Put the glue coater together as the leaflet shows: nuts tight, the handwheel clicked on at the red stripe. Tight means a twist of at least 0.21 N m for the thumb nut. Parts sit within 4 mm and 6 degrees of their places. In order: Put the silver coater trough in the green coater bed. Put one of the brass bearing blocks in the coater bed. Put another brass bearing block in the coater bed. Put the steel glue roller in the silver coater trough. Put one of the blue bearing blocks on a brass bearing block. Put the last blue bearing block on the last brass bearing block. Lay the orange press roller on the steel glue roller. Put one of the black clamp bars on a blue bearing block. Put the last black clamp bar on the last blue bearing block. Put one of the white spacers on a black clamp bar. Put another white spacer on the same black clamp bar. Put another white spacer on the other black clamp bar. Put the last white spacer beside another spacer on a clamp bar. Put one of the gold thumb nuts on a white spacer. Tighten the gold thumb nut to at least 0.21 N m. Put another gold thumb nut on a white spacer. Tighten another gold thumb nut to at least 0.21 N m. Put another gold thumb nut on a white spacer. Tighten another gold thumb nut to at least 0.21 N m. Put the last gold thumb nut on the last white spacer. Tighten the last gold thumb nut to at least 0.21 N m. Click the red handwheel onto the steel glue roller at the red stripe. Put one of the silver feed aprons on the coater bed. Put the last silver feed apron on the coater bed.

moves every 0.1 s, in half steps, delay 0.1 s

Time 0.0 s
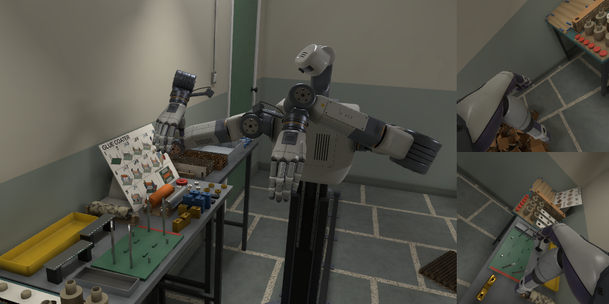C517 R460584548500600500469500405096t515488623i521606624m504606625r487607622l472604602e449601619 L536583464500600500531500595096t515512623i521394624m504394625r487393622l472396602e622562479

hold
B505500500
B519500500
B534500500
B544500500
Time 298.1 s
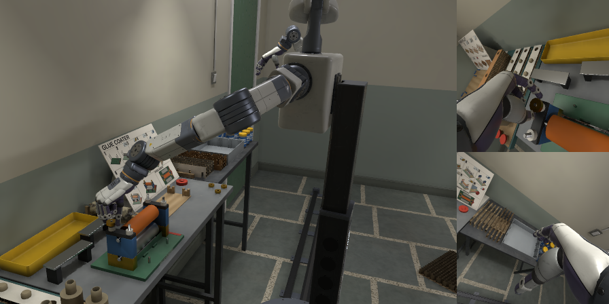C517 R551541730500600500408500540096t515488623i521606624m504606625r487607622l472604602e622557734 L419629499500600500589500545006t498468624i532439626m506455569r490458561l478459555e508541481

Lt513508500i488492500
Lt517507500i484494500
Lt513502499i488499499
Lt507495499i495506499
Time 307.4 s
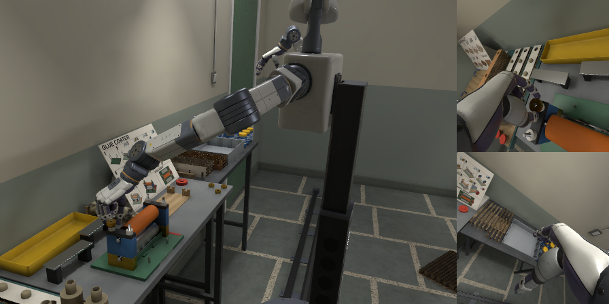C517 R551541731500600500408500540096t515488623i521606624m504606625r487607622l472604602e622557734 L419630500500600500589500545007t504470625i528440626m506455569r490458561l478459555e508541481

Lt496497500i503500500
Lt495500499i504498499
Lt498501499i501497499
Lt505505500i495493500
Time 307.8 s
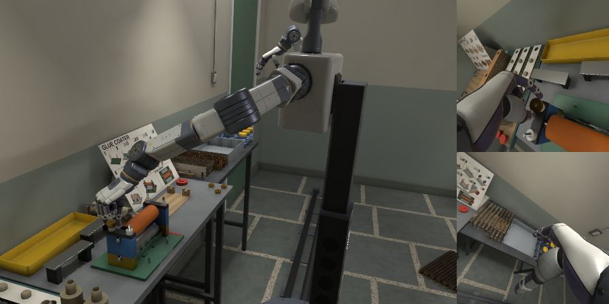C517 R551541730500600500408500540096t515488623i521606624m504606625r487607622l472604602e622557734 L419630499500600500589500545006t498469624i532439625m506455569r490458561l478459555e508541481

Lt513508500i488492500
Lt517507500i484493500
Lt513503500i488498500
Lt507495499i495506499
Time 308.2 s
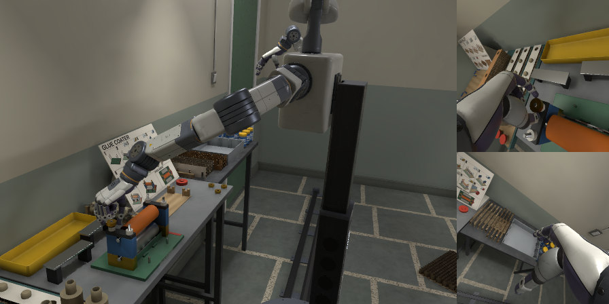C517 R551541730500600500408500540096t515488623i521606624m504606625r487607622l472604602e622557734 L419630499500600500589500545018t513476624i518430625m506455569r490458561l478459555e508541481

Lt502487498i500513498
Lt501484497i502516497
Lt498485497
Lt497485496i503514496
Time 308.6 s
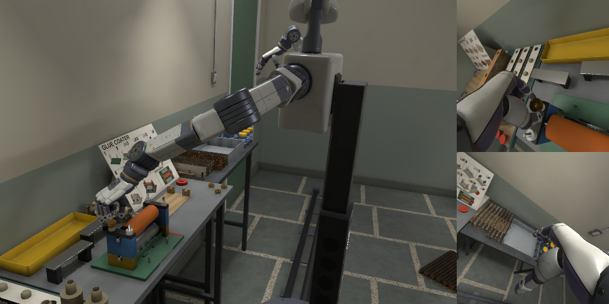C517 R551541730500600500408500540096t515488623i521606624m504606625r487607622l472604602e622557734 L420630499500600500589500545014t517474625i515434625m507455569r490458561l478459555e508541481

Lt496485496i504514495
Lt497484496i505515495
Lt497483497i504515496
Lt498482497i504515496
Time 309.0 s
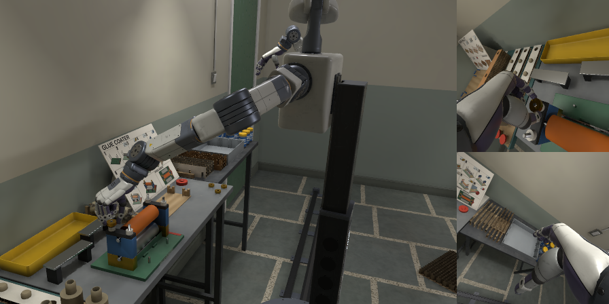C517 R551541730500600500408500540096t515488623i521606624m504606625r487607622l472604602e622557734 L419630499500600500589500545012t510473624i520436625m506455569r490458561l478459555e508541481

Lt499482497i502515496
Lt501482497i501516496
Lt503483498
Lt497497500i504501500
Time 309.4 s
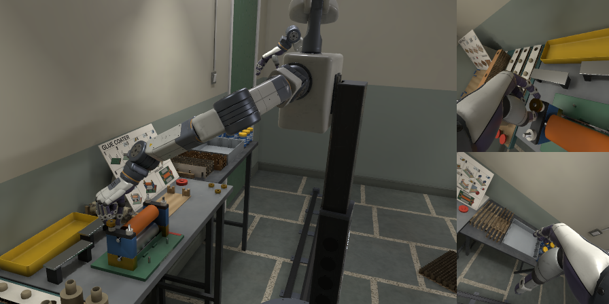C517 R551541730500600500408500540096t515488623i521606624m504606625r487607622l472604602e622557734 L419630499500600500589500545005t502468624i528440625m506455569r490458561l478459555e508541481

Lt496500500i505498500
Lt497502500i504497500
L499502499t502505500i498494500
Lt510508500i491492500
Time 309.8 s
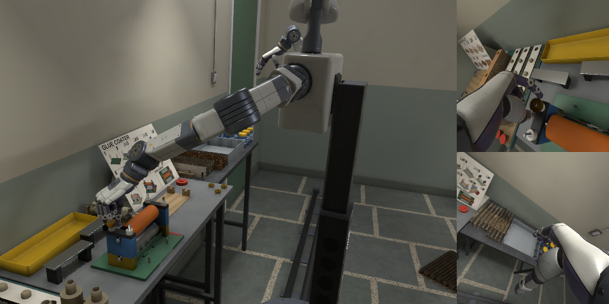C517 R551541730500600500408500540096t515488623i521606624m504606625r487607622l472604602e622557734 L419630499500600500589500545006t498469625i533439625m506455569r490458561l478459555e508541481

Lt516508500i485492500
Lt515505500i486496500
Lt510498499i492503499
Lt504490498i498510498
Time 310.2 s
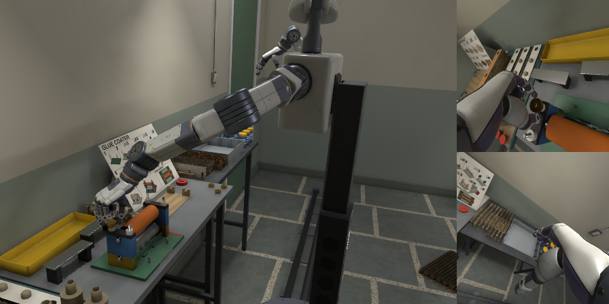C517 R551541730500600500408500540096t515488623i521606624m504606625r487607622l472604602e622557734 L419630499500600500589500545019t515477625i516430626m506455569r490458561l478459555e508541481

Lt501485497i501515497
Lt498485497i502514497
Lt497486497
Lt496486496i503513496
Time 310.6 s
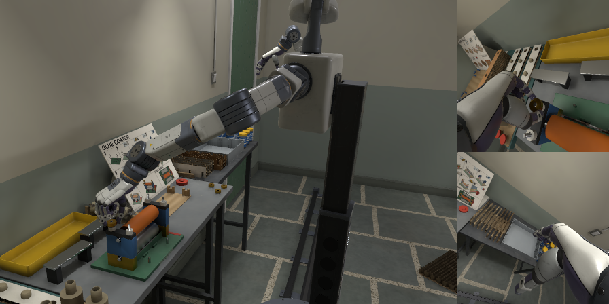C517 R551541730500600500408500540096t515488623i521606624m504606625r487607622l472604602e622557734 L419630499500600500589500545013t516473624i516435625m507455569r490458561l478459555e508541481

Lt496485496i504513496
Lt497484497i505514496
Lt497483497i504514496
Lt498482497i503515496
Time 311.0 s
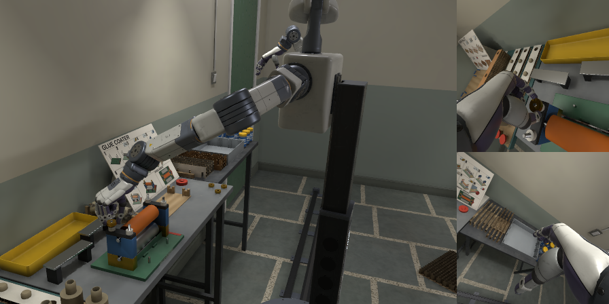C517 R551541730500600500408500540096t515488623i521606624m504606625r487607622l472604602e622557734 L419630499500600500589500545011t510472625i521437625m506455569r490458561l478459555e508541481

Lt499481497i501515496
Li500515496
Lt496496500i503502500
Lt496499500i505499500
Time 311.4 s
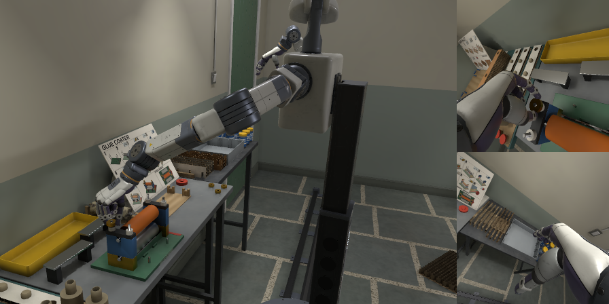C517 R551541731500600500408500540096t515488623i521606624m504606625r487607622l472604602e622557734 L419630499500600500589500545005t502468625i528441625m506455569r490458561l478459555e508541481

Lt496500500i505497500
L500502500t500503500i501496500
Lt507507500i494493500
Lt514508500i486492500
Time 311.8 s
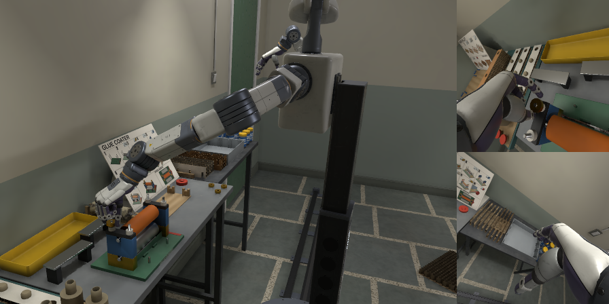C517 R551541730500600500408500540096t515488623i521606624m504606625r487607622l472604602e622557734 L419630499500600500589500545008t499470625i532437625m506455569r490458561l478459555e508541481

Lt516506499i484494499
Lt512501499i489499499
Lt506493498i496507499
Lt502487498i501514498
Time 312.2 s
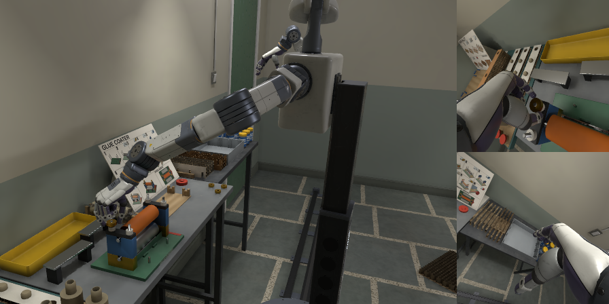C517 R551541730500600500408500540096t515488623i521606624m504606625r487607622l472604602e622557734 L419630499500600500589500545017t516475624i515431625m506455569r490458561l478459555e508541481

Lt501484497i502515497
Lt497486497i502513497
Li503513496
Lt497486496i504514496
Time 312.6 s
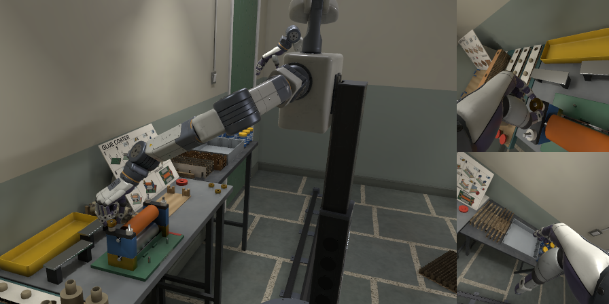C517 R551541730500600500408500540096t515488623i521606624m504606625r487607622l472604602e622557734 L420630499500600500589500545012t515473624i515435625m507455569r490458561l478459555e508541481

Lt496485497i504514496
Lt496483497i504515496
Lt497482497i504515496
Lt498481497i503515496
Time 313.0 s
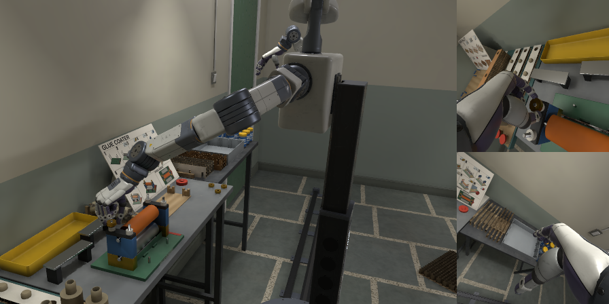C517 R551541730500600500408500540096t515488623i521606624m504606625r487607622l472604602e622557734 L419630499500600500589500545011t509472625i522437625m506455569r490458561l478459555e508541481

Li501516496
Lt503482497
Lt496498500i503501500
Lt495501500i504497500
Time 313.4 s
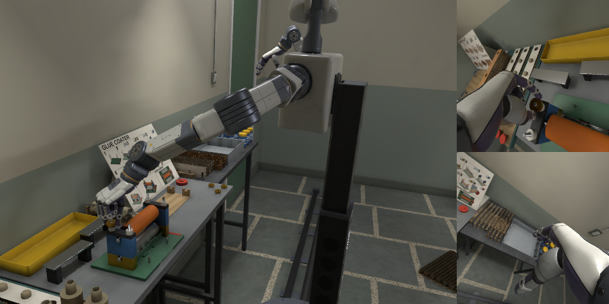C517 R551541730500600500408500540096t515488623i521606624m504606625r487607622l472604602e622557734 L420630499500600500589500545004t501467624i530441625m506455569r490458561l478459555e508541481

Lt497502500i502496500
Lt504505500i497493500
Lt512508500i489492500
Lt517508500i485493500
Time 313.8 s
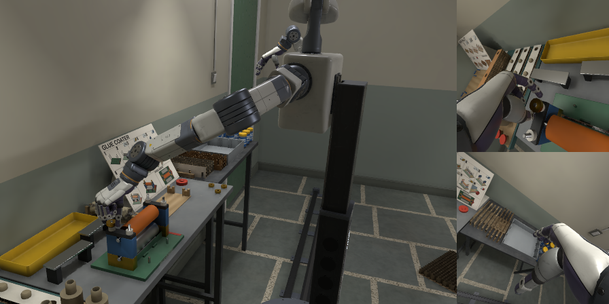C517 R551541730500600500408500540096t515488623i521606624m504606625r487607622l472604602e622557734 L419630499500600500589500545010t501471625i530435625m506455569r490458561l478459555e508541481

Lt515504499i487497499
Lt508496499i493504499
Lt503489498i499511498
Lt501484497i502515497
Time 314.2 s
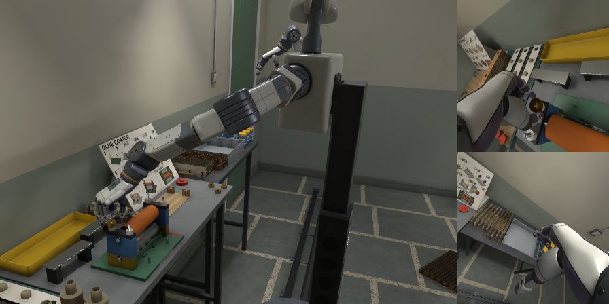C517 R551541730500600500408500540096t515488623i521606624m504606625r487607622l472604602e622557734 L419630499500600500589500545016t516475624i515433625m507455569r490458561l478459555e508541481

Lt498485497i502514497
Lt497486497i502514497
Lt497485496i503514496
Lt497485496i505514496
Lt496483496i505515495
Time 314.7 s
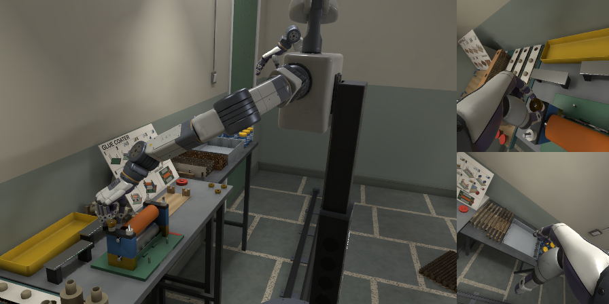C517 R551541730500600500408500540096t515488623i521606624m504606625r487607622l472604602e622557734 L419630499500600500589500545013t514473624i517435625m507455569r490458561l478459555e508541481

Lt496482497i504515496
Lt498481497i503516496
Lt500481497i502516496
Lt502481497i500516495
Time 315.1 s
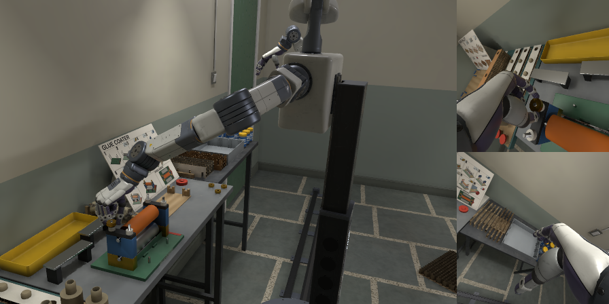C517 R551541730500600500408500540096t515488623i521606624m504606625r487607622l472604602e622557734 L420630499500600500589500545009t505471625i526438626m506455569r490458561l478459555e508541481

Lt497496500i503502500
Lt496499500i503499500
Lt497501500i503497500
Lt501504500i499495500
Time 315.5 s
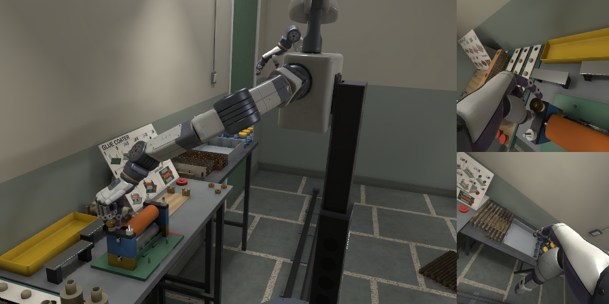C517 R551541730500600500408500540096t515488623i521606624m504606625r487607622l472604602e622557734 L419630499500600500589500545006t499468625i531440625m506455569r490458561l478459555e508541481

Lt508507500i492492500
Lt515508500i485492500
Lt516506500i485495500
Lt511500499i491501499
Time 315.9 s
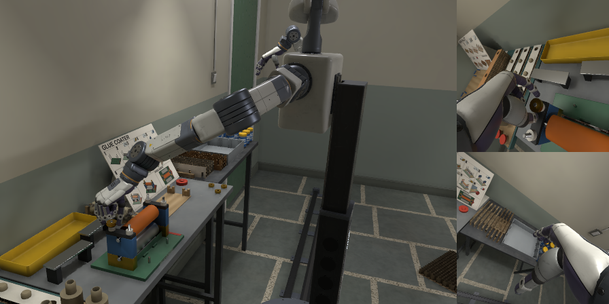C517 R551541730500600500408500540096t515488623i521606624m504606625r487607622l472604602e622557734 L419630499500600500589500545017t510475625i521431626m506455569r490458561l478459555e508541481

Lt505491498i498509498
Lt501485497i501515497
Lt498485497i502515497
hold
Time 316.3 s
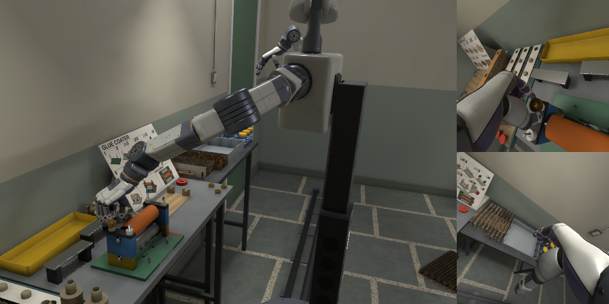C517 R551541730500600500408500540096t515488623i521606624m504606625r487607622l472604602e622557734 L419630499500600500589500545014t515474624i515434625m507455569r490458561l478459555e508541481

Lt497485496i503514496
Lt497484496i504514496
Lt497483497i505515496
Lt497482497i505515496
Lt497481497i503516496
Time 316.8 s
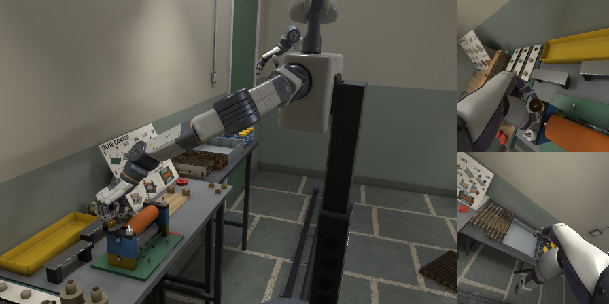C517 R551541730500600500408500540096t515488623i521606624m504606625r487607622l472604602e622557734 L419630499500600500589500545013t511473625i521435625m506455569r490458561l478459555e508541481

Lt498481497i501516496
Lt501481497i500516496
Lt497495499i504504499
Lt497498500i504500500
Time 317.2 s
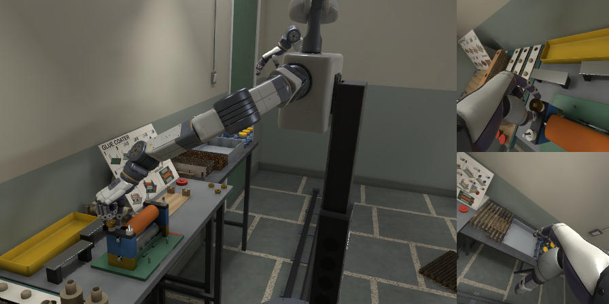C517 R551541731500600500408500540096t515488623i521606624m504606625r487607622l472604602e622557734 L419630499500600500589500545005t502468625i529440626m506455569r490458561l478459555e508541481

Lt496500500i504498500
Lt498502500i501497500
Lt505506500i495493500
Lt513508500i488492500
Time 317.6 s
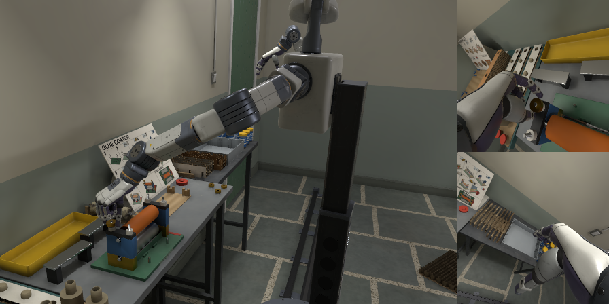C517 R551541730500600500408500540096t515488623i521606624m504606625r487607622l472604602e622557734 L419630499500600500589500545007t498469625i532438625m506455569r490458561l478459555e508541481

Lt517507500i484493500
Lt513502499i488498499
Lt507495499i495506499
Lt502488498i500513498
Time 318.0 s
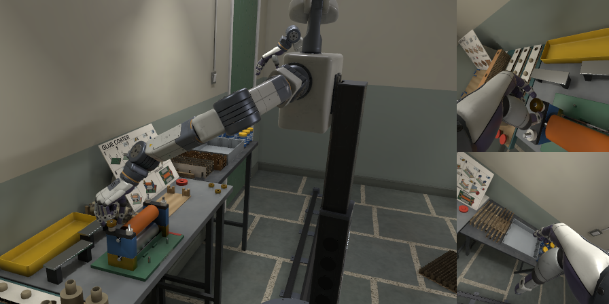C517 R551541730500600500408500540096t515488623i521606624m504606625r487607622l472604602e622557734 L419630499500600500589500545017t516476624i515431625m506455569r490458561l478459555e508541481

Lt501484497i502515497
Lt497486497i502514497
Li503513496
Lt496486496i504514496
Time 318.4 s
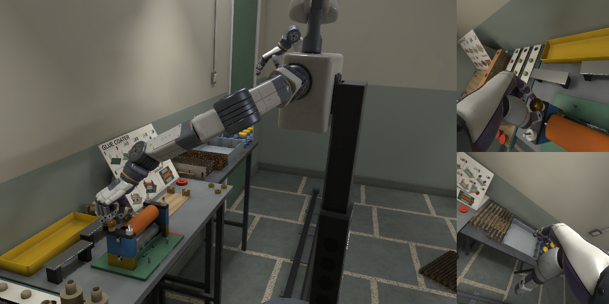C517 R551541730500600500408500540096t515488623i521606624m504606625r487607622l472604602e622557734 L419630499500600500589500545013t516473625i515435625m507455569r490458561l478459555e508541481

Lt496485496i504514495
Lt497484497i504514496
Lt498483497i504515496
Lt499482497i503515496
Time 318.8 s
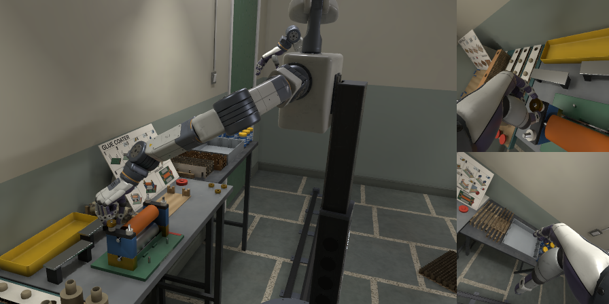C517 R551541730500600500408500540096t515488623i521606624m504606625r487607622l472604602e622557734 L419630499500600500589500545011t509472624i522437625m506455569r490458561l478459555e508541481

Lt501482497i501515496
Lt502482498i498515496
Lt496497500i503501500
Lt495500500i504498500
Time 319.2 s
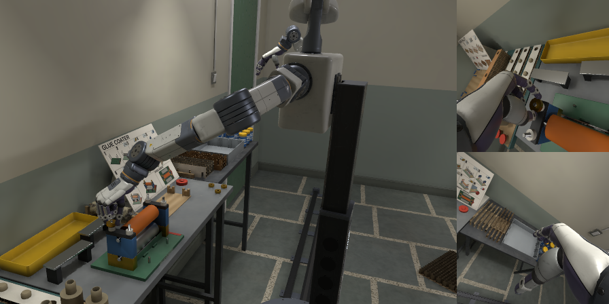C517 R551541730500600500408500540096t515488623i521606624m504606625r487607622l472604602e622557734 L420630499500600500589500545004t502467625i529441625m506455569r490458561l478459555e508541481

Lt497502500i504496500
L499502499t502505500i498494500
Lt510508500i491492500
Lt516508500i485493500
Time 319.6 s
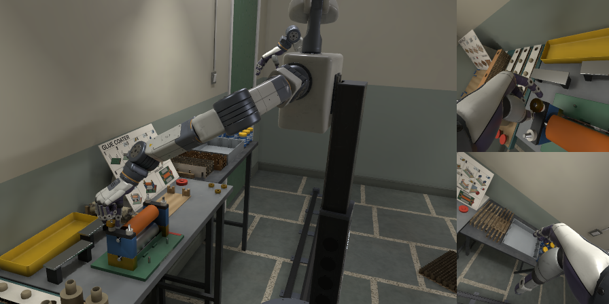C517 R551541730500600500408500540096t515488623i521606624m504606625r487607622l472604602e622557734 L419630499500600500589500545009t500470625i530436625m506455569r490458561l478459555e508541481

Lt515505500i486495500
Lt510498499i492502499
Lt504490498i498510498
Lt501485497i501516497
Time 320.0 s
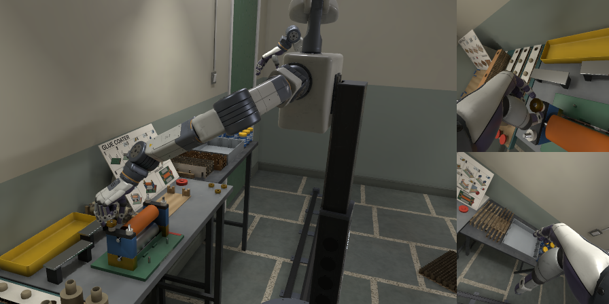C517 R551541730500600500408500540096t515488623i521606624m504606625r487607622l472604602e622557734 L419630499500600500589500545016t516475624i515432625m507455569r490458561l478459555e508541481

Lt498485497i502514497
hold
Lt497486496i503513496
Lt496485496i504513496
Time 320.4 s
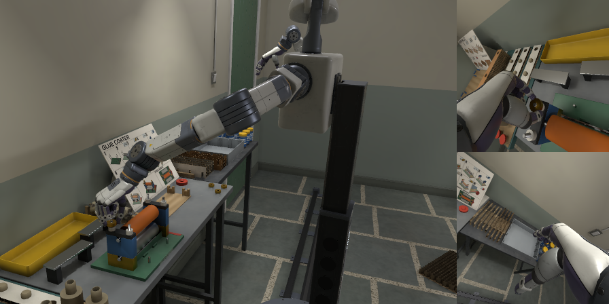C517 R551541730500600500408500540096t515488623i521606624m504606625r487607622l472604602e622557734 L419630499500600500589500545013t515473625i516435625m507455569r490458561l478459555e508541481

Lt496484496i505514496
Lt496483497i505514496
Lt498482497i504515496
Lt499481497i502515496
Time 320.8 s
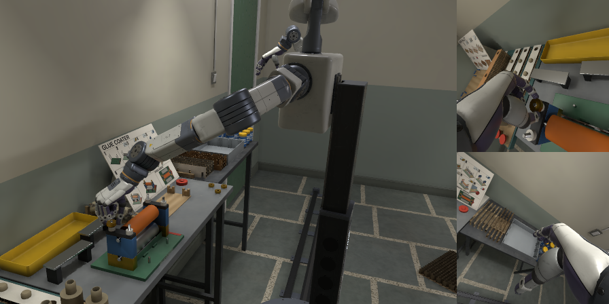C517 R551541730500600500408500540096t515488623i521606624m504606625r487607622l472604602e622557734 L419630499500600500589500545009t506471625i524438625m506455569r490458561l478459555e508541481

Lt501481497i499515496
Lt496495500i503502500
Lt496499500i504499500
Lt496500500i505498500
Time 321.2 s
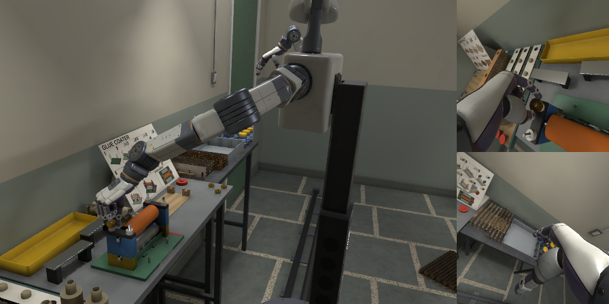C517 R551541730500600500408500540096t515488623i521606624m504606625r487607622l472604602e622557734 L419630499500600500589500545005t499468625i530440625m506455569r490458561l478459555e508541481

L500502500t500503500i501496500
Lt507507500i494493500
Lt514508500i486492500
Lt516507500i484494500
